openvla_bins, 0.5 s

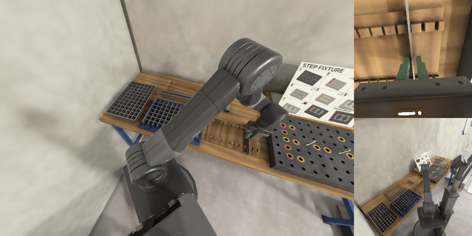R 431 112 704, 0 58 81, 95 25 -18, 15. Base. Head -32 54. Camera 659, 0 -58 -81

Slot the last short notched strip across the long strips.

127 127 128 128 128 128 21 128 128 128 128 128
